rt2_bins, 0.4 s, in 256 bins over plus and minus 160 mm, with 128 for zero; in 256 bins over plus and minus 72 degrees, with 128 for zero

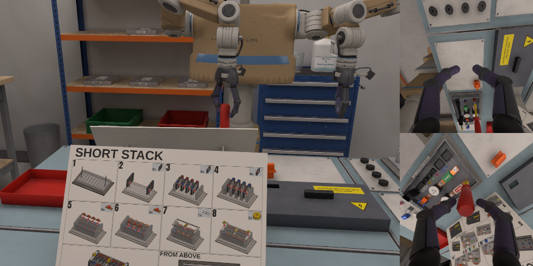R 389 -40 221, 0 0 -100, 65 76 0, 39, tips 0 -28 146, 0 27 147. L 348 332 226, 0 0 -100, 100 0 0, 24, tips 0 20 146, 0 -20 146. Base. Camera 1551 25 537, -94 -12 -32, -13 99 1

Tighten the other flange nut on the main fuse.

0 129 128 128 128 128 214 175 128 128 128 128 128 128 128 128 128 128 128 128 206 128 128 128 128 128 128 128 128 128
